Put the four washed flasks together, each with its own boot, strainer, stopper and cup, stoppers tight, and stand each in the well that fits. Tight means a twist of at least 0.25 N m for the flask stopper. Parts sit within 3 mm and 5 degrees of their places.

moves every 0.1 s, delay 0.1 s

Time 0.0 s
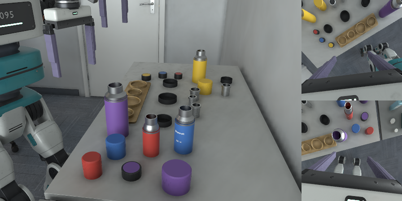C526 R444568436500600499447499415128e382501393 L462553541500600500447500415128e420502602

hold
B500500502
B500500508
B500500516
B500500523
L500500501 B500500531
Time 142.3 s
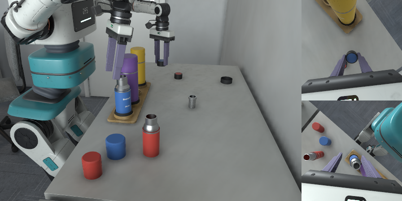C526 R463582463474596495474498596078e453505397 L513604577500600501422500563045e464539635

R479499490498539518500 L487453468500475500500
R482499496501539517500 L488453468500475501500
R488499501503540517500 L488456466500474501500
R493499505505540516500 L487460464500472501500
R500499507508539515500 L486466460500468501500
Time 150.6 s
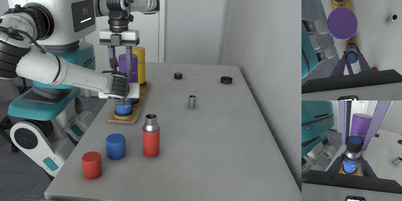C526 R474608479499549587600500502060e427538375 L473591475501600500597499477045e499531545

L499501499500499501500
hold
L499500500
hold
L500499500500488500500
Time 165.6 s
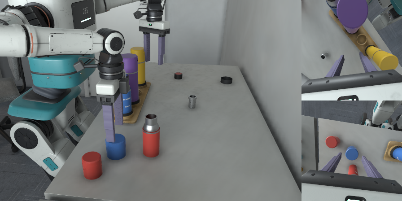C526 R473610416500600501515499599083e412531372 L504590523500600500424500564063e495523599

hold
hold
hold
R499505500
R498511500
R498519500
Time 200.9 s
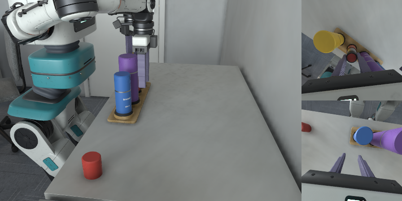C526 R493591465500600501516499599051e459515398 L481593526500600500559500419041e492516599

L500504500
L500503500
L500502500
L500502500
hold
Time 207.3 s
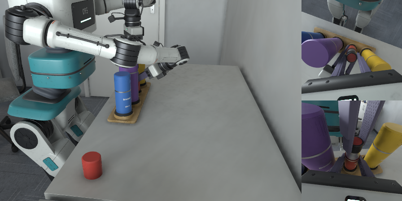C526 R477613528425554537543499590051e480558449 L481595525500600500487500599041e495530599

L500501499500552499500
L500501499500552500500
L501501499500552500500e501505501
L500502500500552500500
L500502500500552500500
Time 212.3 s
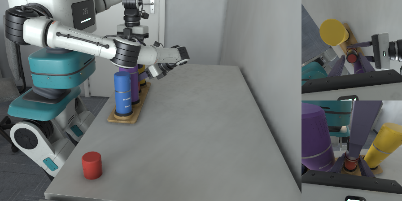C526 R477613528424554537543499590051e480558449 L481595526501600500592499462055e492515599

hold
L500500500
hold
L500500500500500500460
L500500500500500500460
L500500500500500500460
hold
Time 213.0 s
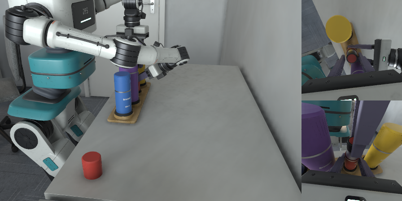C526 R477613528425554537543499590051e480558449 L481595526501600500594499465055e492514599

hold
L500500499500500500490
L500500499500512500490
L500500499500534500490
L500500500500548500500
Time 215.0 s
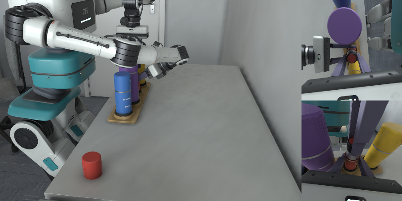C526 R477613528425555537544500590051e480558449 L481595525500600499407500536041e495527600

L501500501501553499500
L501500501500553499500
L502500501500554499500
L502500501500554499500e500502501
L502500501500553499500
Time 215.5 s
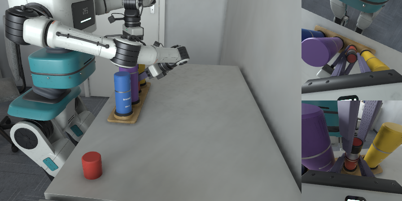C526 R478613528425554537544500590051e480558449 L480595525499600500482500598041e495529599

L502500500499553499500
L502500500499554499500
L502500500499554499500
L501500500499554499500e499502502
L501501500500553500500
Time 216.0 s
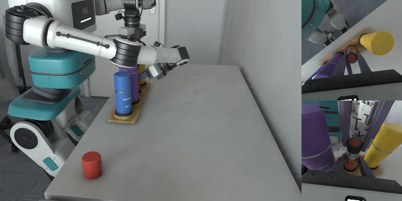C526 R478613528424554537544499590051e480558449 L480596526500600500574500568041e495531600

L501501499500553500500
L501501499500554500500
L501501500500542500500
L500501500500520500500e501509500
hold
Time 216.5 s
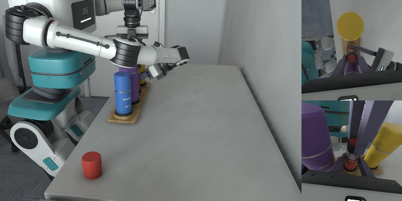C526 R477613528425554537543499590051e480558449 L481596526500600500599500487041e496535599

hold
hold
L500500499500500500515
hold
hold
hold
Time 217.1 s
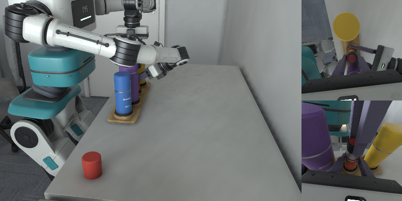C526 R477613528425554537543499590051e479557449 L481596526501600500599499486043e496535599

hold
hold
L500500500500489500500
L500500500500470500500
L500500500500457500500
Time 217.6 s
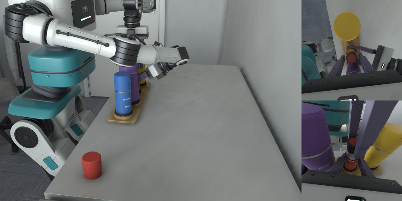C526 R477613528425554537543499590051e479557449 L481596526501600500600499499056e496535599

L500500500499453500500
L500500500499453500500
L500500500500453500500e500496501
L501500500500452500500
L501500500500452500500
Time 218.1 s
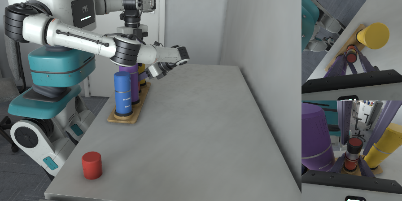C526 R477613528425554537543499590051e479557450 L481596526501600500565500576056e496534599

L500500500500452500500e500497500
L500500500500453500500
L500500500500453500500
L500500500500452500500e500496500
L499500500500463500500
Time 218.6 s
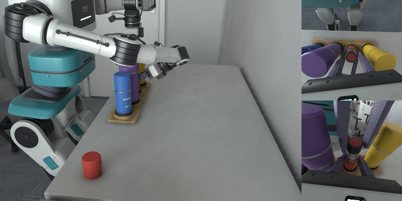C526 R477613528425554537543499590051e479557450 L481596526501600500480500598056e496533600

L499500500500483500500
L500500500500496500500
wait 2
L500500500500500500460
L500500500500500500460
L500500500500500500460
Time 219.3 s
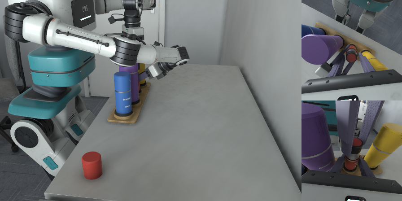C526 R477613528425554537543499590051e479557450 L481596525501600500457500590056e496532600

hold
L500500500500500500460
L500500500500500500490
L500500500500509500490
L499500500500524500490
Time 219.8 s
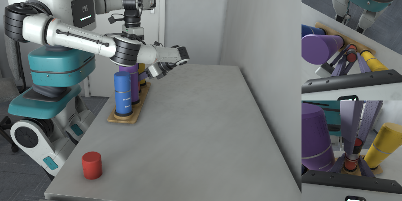C526 R477613528425554537543499590051e479557450 L481596525501600500461501592042e495532600

L499500500501534500500
L499500500501537500500
L500500501501538500500e500498500
L500500501500538500500
L500500501501534500500
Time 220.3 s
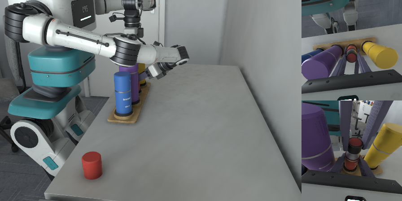C526 R477613528425555537543499590051e480557449 L481596525501600499528500596042e495533600

L500500500501527500500
L500500501501521500500
L500500501501520500500
L500500501501520500500
L500500501501520500500
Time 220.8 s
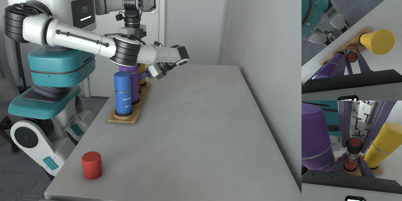C526 R477613528425555537544499590051e480557449 L481596525500600499566500575042e496534599

L500500501500518499500
R500500500500500500500 L500500500500500500500
hold
hold
hold
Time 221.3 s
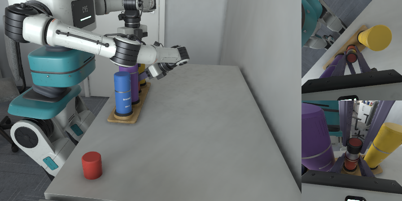C526 R477613528425554537544499590051e479557449 L481596526500600500571500570042e496535599

hold
R500500500500501500514 L500500500500499500517
R500500500500501500513
hold
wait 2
R503498499 L500497500
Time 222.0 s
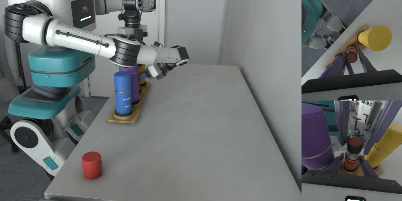C526 R477613528425554538544499590064e479557449 L481596526500600500571500571059e496535599

R507496497 L500492500
R516491493499500498500 L500483501500499500500
R526486488498500496500 L501472502
R534485481496499491500 L503464507500496500500
R540488473493499486500 L507461514500493500500
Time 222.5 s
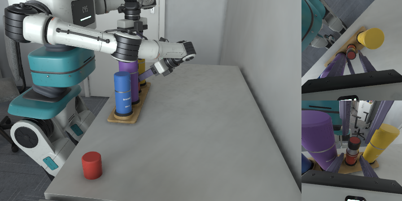C526 R488607522429560535544499590064e481551450 L481584527501600500569500573059e495529600

R539491464491498480500 L512466524500488500500
R534495454489498476500 L517475534500484500500e479490533
R524498446489497476500 L521485542501480501500e474496539
R514498441490496479500 L524493547501478501500
R504499440492496482500 L526500548501477500500
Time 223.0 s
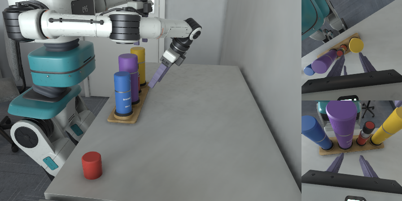C526 R504605496458589518539499592064e480534431 L491572546500600499542501591059e483525618

R497500441494496484500 L527505548501476500500
R491500441495496487500 L525510548501476500500
R487500441495496490500 L524515547501477499500
R483502442496496491500 L522520547501478499500
R480502443497495492500 L521524547501478500500
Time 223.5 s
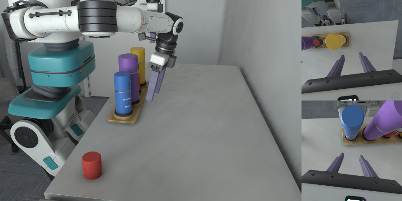C526 R499605464482598508533498594064e465526401 L505578572500600499500501600059e466532633

R476503443497495493500e457494457 L520524545501479500500
R475502444497496494500 L520523541501481499500
R474502445497496495500 L517520532501485499500
R473502446498496496500 L513516522501489499500
R472503447498496497500 L508510513501493499500
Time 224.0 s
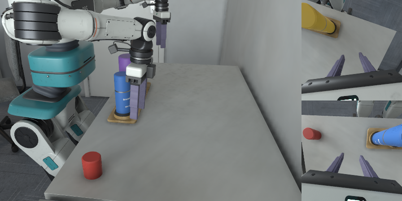C526 R485606434494600503525499597064e437526379 L514590591500600500468500595059e457536639

R471504448498497497500 L503504506
R470503449499497497500
R468502450499496498500 L500500500500500500500
R468502453499496499500
R469504457499497499500
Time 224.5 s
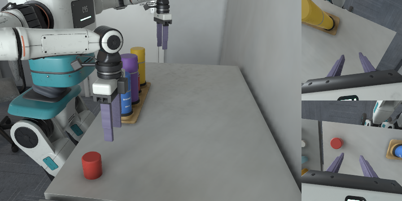C526 R469608406500600502518498598064e402535371 L515591593500600500465500594059e457536639

R474504465499498500500
R481503475
R490502485499499500500
R495501493
hold
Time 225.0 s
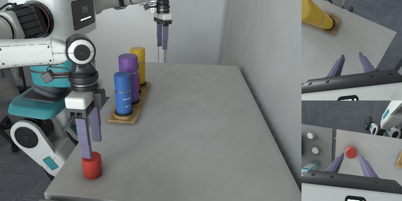C526 R459609394501600501515499599064e387539374 L515591593500600500465500594059e457536639

R500500499
hold
R500500500
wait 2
R499505500500500501510
R498512500
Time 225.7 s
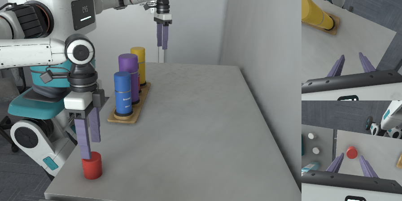C526 R459610394500600501515499599064e387539373 L515591593500600500465500594059e457536639

R498520500
R498525500
R499525500
R500521500
R500513500
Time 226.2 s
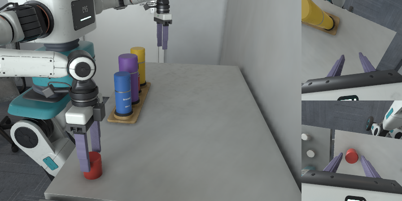C526 R458621394499600501515499599074e389539373 L515591593500600500465500594059e457536639

R499506500
hold
hold
hold
R501500500500500500460
R500500500500500500460
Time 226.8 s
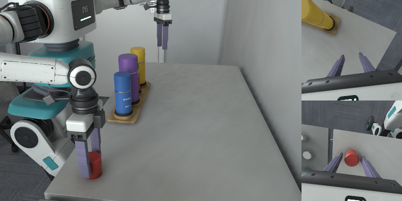C526 R458624394499600501515499599074e389539373 L515591593500600500465500594059e457536639

R500500500500500500460
R500500500500500500460
R500500500500500500490
R500500500500500500490
R500497500500500500490
R500492500
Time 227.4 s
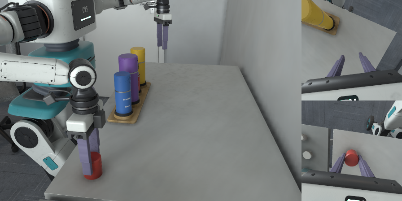C526 R458624394499600501515499599051e389539373 L515591593500600500465500594059e457536639

R500483502e495503502
R500473504500499500500e495504501
R501465510501498500500
R503461519501497501500
R505461529500495501500
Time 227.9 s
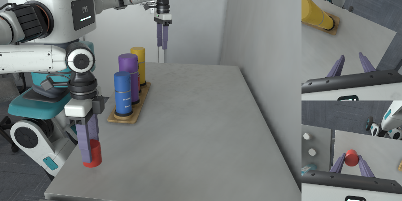C526 R459610397500600501513499599051e388539373 L515591593500600500465500594059e457536639

R507464538500493500500
R507467545500492500500
R507468548500492501500
R507469549501492501500e547473502
R507469550501492500500
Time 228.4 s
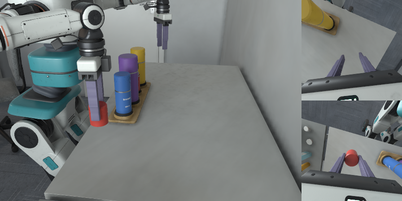C526 R462591420500600500500500600051e409529372 L515591593500600500465500594059e457536639

R507469550501492500500
R508470550501491501500
R509471550501491501500e547464522
R510472549501492500500
R510472549502492500500
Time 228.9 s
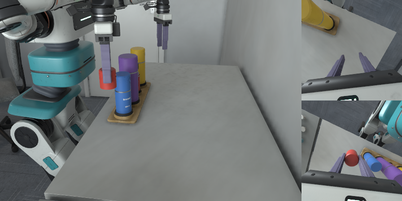C526 R466575447499600499484500599051e435510382 L515591593500600500465500594059e457536639

R509474550502491500500 L500500500
R509476552501491500500
R510479554501491500500e534474544
R510483555501491500500e530477546
R510486555501491499500e527483548
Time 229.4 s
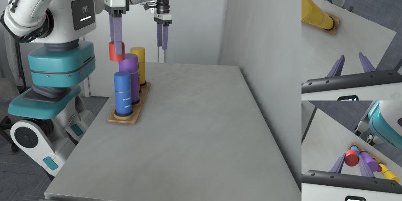C526 R471561475498600500467500595051e455496405 L515591593500600500465500594059e457535639

R510489555501491499500e524487549
R510492556501490500500
R510498555501490500500
R510506554501491499500
R509515550501492499500
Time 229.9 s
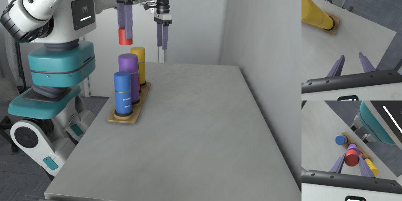C526 R476558505498600499451500587051e467492434 L515591593500600500465500594059e457536639

R508525543501493499500
R507534533501494499500
R506540524502496499500
R504537515502497500500
R503529508
